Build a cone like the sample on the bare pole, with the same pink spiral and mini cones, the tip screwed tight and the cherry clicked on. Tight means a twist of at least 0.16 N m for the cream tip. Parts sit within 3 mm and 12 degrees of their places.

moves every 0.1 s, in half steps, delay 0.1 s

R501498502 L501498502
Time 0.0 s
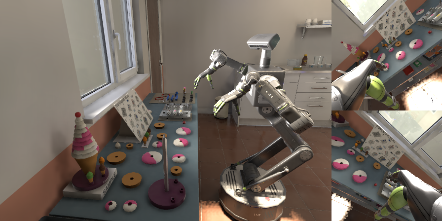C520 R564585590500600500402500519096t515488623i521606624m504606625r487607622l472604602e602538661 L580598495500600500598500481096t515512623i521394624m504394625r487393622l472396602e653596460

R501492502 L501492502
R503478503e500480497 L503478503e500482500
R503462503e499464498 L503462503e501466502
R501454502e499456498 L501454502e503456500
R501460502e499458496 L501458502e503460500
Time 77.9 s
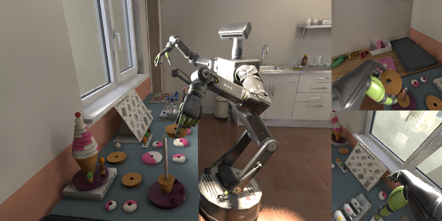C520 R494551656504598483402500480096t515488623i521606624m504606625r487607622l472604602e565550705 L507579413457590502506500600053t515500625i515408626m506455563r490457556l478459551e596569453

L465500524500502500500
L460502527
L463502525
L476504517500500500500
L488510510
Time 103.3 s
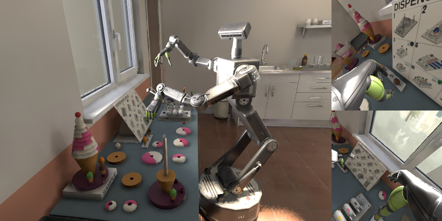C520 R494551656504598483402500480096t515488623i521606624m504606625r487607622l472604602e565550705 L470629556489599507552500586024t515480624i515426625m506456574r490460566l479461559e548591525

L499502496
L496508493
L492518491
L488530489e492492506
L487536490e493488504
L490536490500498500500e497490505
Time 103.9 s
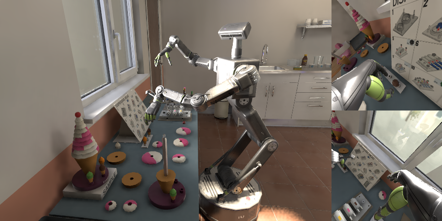C520 R494551656504598483402500480096t515488623i521606624m504606625r487607622l472604602e565550705 L468634555490599507552500585024t515480624i515426625m506456574r490460566l479461559e547591526

L496536495e496492508
L500532497e497494505
L503526497e498496504
L503518497e498496504
L503512497e498496504
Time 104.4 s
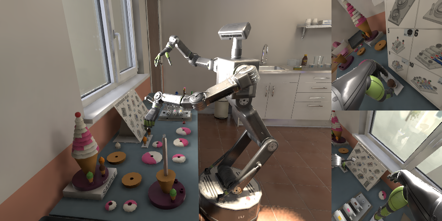C520 R494551656504598483402500480096t515488623i521606624m504606625r487607622l472604602e565550705 L466644554490599506551500586024t515480624i515426625m506456574r490460566l479461559e547589526

L502508499e499496506
L502504499e499496506
hold
L503498497
hold
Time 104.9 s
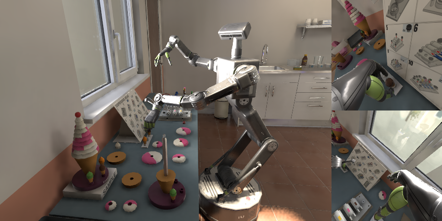C520 R494551656504598483402500480096t515488623i521606624m504606625r487607622l472604602e565550705 L466646554490599506551500586024t515480624i515426625m506456574r490460566l479461559e546589526

Lt501496500i500505500
hold
Lt500496500i500505500
Lt500497501i500505500
Lt500497501i500505500
Lt500496500i500505500
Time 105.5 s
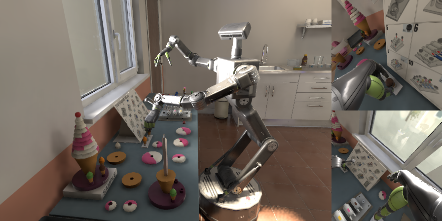C520 R494551656504598483402500480096t515488623i521606624m504606625r487607622l472604602e565550705 L466646554490599506551500586016t515475625i515433626m506456574r490460566l479461559e546589526

Lt500494500i500506500
Lt500497499i500503499
Lt500493498i501507498m500500499r500500499l500500499
Lt501489497i502511497m500500497r500500497l501500497
Lt501487497i502511497
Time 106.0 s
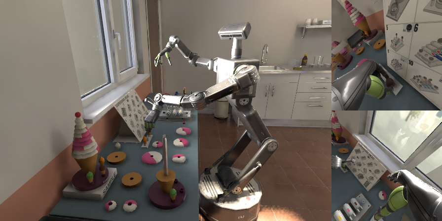C520 R494551656504598483402500480096t515488623i521606624m504606625r487607622l472604602e565550705 L466646554490599506551500586012t515473624i515436626m506456574r490460566l479461559e546589526

Lt501487497i502512497m500500497r500500497l501499497
Lm500500497r500500497l501499497
Lm500500497r500500497
Li501512496m500500497r500500497l500500498
L503496497
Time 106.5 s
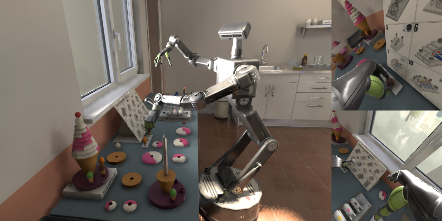C520 R494551656504598483402500480096t515488623i521606624m504606625r487607622l472604602e565550705 L466646554490599506551500586011t515472625i516436626m507456569r490460561l479460554e546589526

L503488497m500500497r500499497l500500498e496488495
L505480493e495488488
L510470481m500500497l500499499
L518464465m500500497r499499498l500499499
L527466444500498500500
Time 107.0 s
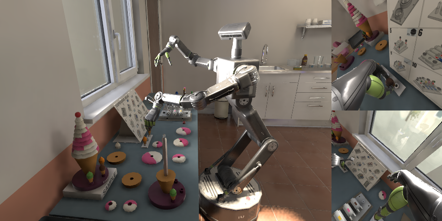C520 R494551657504598483402500480096t515488623i521606624m504606625r487607622l472604602e565550705 L468641550490599506551500586012t515473625i515436625m507456564r490459557l479459552e546587519

L536472427500496500500
L543478413500494500500m500499499r500498499l500499499
L546484408500492500500e531502412
L546490405500492500500e537500416
L546492405500492500500e542500422
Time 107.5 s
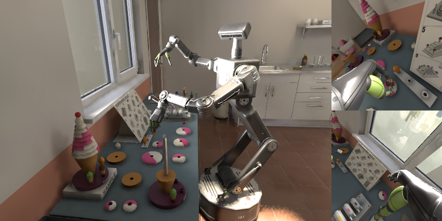C520 R494551656504598483402500480096t515488623i521606624m504606625r487607622l472604602e565550705 L478636529489599506547500588012t515473625i515436625m507455562r490457556l478458550e552588500

L546494405502492499500e544498425
L548496404502492499500e548498429
L548496404500492500500e551494433
L546494405500490500500e553488436
L545494404500490500500e556486442
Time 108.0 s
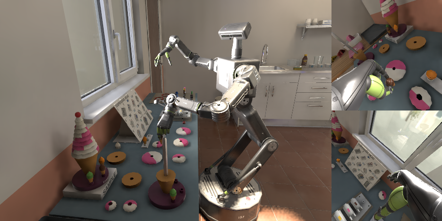C520 R494551656504598483402500480096t515488623i521606624m504606625r487607622l472604602e565550705 L491635501488599505539500592012t515473625i515436625m507455562r490457556l478458550e569587475

L547496402499492498500e558484445
L545496404499492498500e558478447
L544496405502492499500
L542494403500492500500
L542494403500492500500
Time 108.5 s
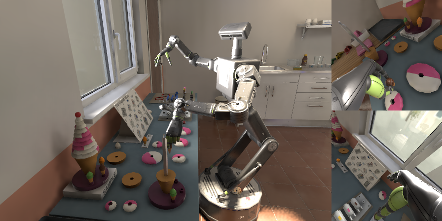C520 R494551656504598483402500480096t515488623i521606624m504606625r487607622l472604602e565550705 L502634477489599504532500595012t515473625i515436625m507455562r490457556l478458550e582583463

L541494402500490500500
L538494401500490500500
L533494401500492500500
L530494401500492500500
L527496398500492500500
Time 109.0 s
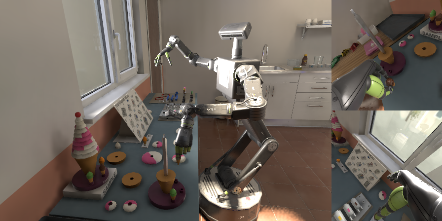C520 R494551656504598483402500480096t515488623i521606624m504606625r487607622l472604602e565550705 L513633446489599503523499597012t515473625i515436625m507455562r490457556l478458550e599575454

L523496399498492501500
L520498404498494501500e516480492
L515500410
L510502424
L507508442
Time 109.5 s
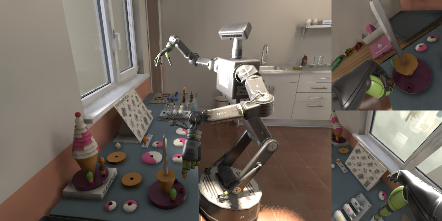C520 R494551656504598483402500480096t515488623i521606624m504606625r487607622l472604602e565550705 L517634421488599503519500598012t515473625i515436625m507455562r490457556l478458550e603571452

L503510466
L503508487
L502502496
L502500499
hold
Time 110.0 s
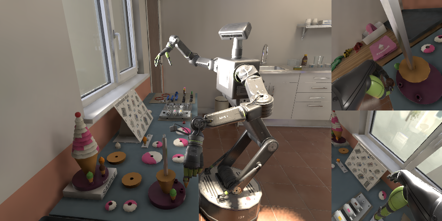C520 R494551656504598483402500480096t515488623i521606624m504606625r487607622l472604602e565550705 L517636416488599502519500598012t515473625i515436625m507455562r490457556l478458550e603572452

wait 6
L501496504
hold
hold
hold
L497500503
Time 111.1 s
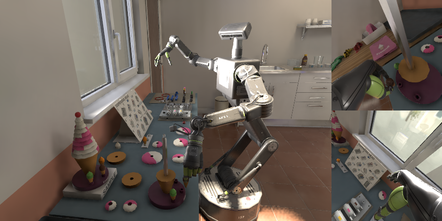C520 R494551656504598483402500480096t515488623i521606624m504606625r487607622l472604602e565550705 L517636416488599502519500598012t515473625i515436625m507455562r490457556l478458550e603572452

L494500505503500500500
L488502507
L484504508502500499500
L485506507502500499500
L493508504
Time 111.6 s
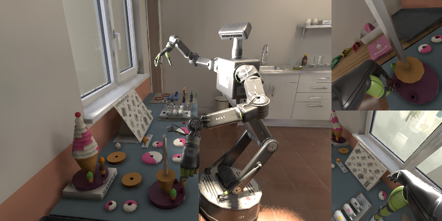C520 R494551656504598483402500480096t515488623i521606624m504606625r487607622l472604602e565550705 L514637417489599504519498598012t515473625i515436625m507455562r490457556l478458550e600574453

L497508503
L501508502
L503508500
L503510500
L501510502
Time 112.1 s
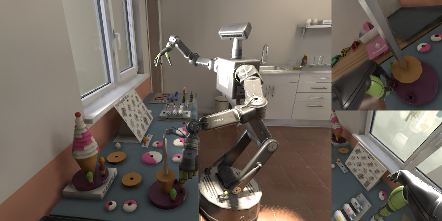C520 R494551656504598483402500480096t515488623i521606624m504606625r487607622l472604602e565550705 L513641417489599504519498598012t515473625i515436625m507455562r490457556l478458550e598575454

L500510503
L501508502
L503506500
hold
hold
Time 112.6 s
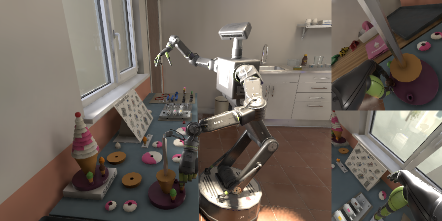C520 R494551656504598483402500480096t515488623i521606624m504606625r487607622l472604602e565550705 L513643417489599504519498598012t515473625i515436625m507455562r490457556l478458550e597576455

L501500502t500490498i501508498
L501502502t500497499i500503499
Lt500501500i500499500
Lt500503500i500497500
Lt500505500i500496500
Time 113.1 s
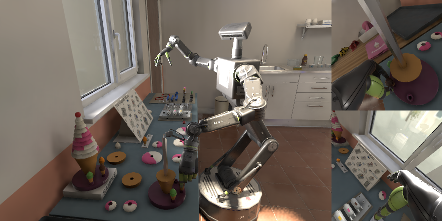C520 R494551656504598483402500480096t515488623i521606624m504606625r487607622l472604602e565550705 L513643418489599504519498598014t515474625i515435625m507455562r490457556l478458550e597577455

Lt500507500i500492500m500501505r500502504l500501503
Lt500503500i500495500m500502507r500501503
L501488502t500503500i500496500m500501508r500502506l501502506
L504478502t500501500m499500506r500501504l501501503
L508464506m499500505r500500504
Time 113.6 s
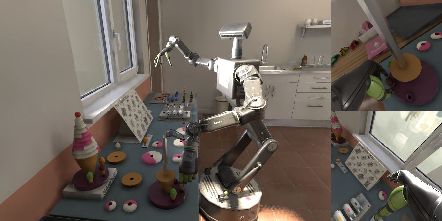C520 R494551656504598483402500480096t515488623i521606624m504606625r487607622l472604602e565550705 L513642418489599504519498598023t515480625i515427625m507457570r490459561l478460555e597576455

L512454511r500500502l500500502
L515454521r500500502
L518464532r500500502
L512476547r500500502l500500502
L504486561500502500500r500501501
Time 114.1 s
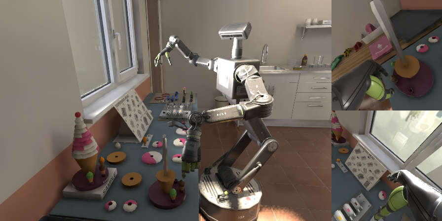C520 R494551656504598483402500480096t515488623i521606624m504606625r487607622l472604602e565550705 L516633423489599504519498598024t515480625i515426625m506457574r490459565l478461558e602572452

L487492575500504500500r500501501
L469496585500504500500l501500501e465512511
L454496589500504500500
L445494591500506500500
L443494591
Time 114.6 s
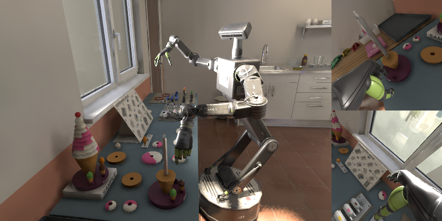C520 R494551656504598483402500480096t515488623i521606624m504606625r487607622l472604602e565550705 L508631445488599504522499597024t515480625i515426625m506457574r490460566l479461560e597574454

L441494589500504500500
L442494587500506500500
L443492588500506500500
L446490588500504500500e430508547
L447490590500504500500
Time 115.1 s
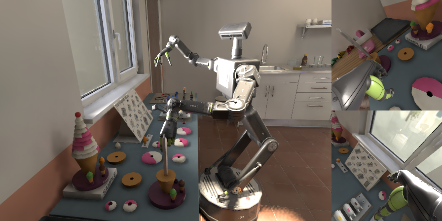C520 R494551656504598483402500480096t515488623i521606624m504606625r487607622l472604602e565550705 L492630470489599505527499596024t515480625i515426625m506457574r490460566l479461560e579581464

L448490591500506500500
L452490593498506501500
L456490595498504501500
L458488597501504502500
L460490597500504500500e446492570
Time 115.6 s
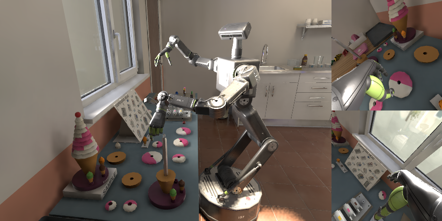C520 R494551656504598483402500480096t515488623i521606624m504606625r487607622l472604602e565550705 L478627496489599504531499595024t515480625i515426625m506457574r490460566l479461560e561583480

L463490597498506501500
L468492593
L472498585501504502500
L475504570
L481508552500502500500
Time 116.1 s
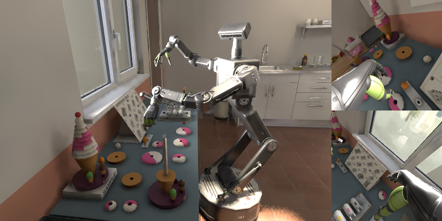C520 R494551657504598483402500480096t515488623i521606624m504606625r487607622l472604602e565550705 L467627523489599505535500594024t515480625i515426625m506457574r490460566l479461560e547581503

L490510529
L496510511
L498506501
L502502499
L503500500
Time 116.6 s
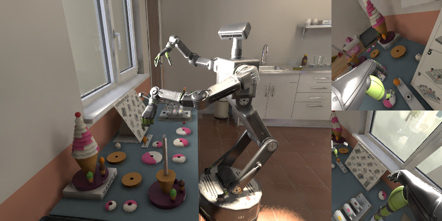C520 R494551656504598483402500480096t515488623i521606624m504606625r487607622l472604602e565550705 L465629528489599504536500593024t515480625i515426625m506457574r490460566l479461560e546582508

hold
hold
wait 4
L503498495
hold
hold
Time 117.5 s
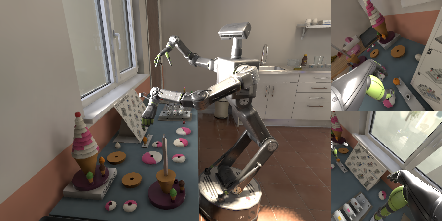C520 R494551656504598483402500480096t515488623i521606624m504606625r487607622l472604602e565550705 L465629528489599505536500593024t515480625i515426625m506457574r490460566l479461560e546582508

hold
L501504494
L496510493
L494518489
L490528488
L490536488
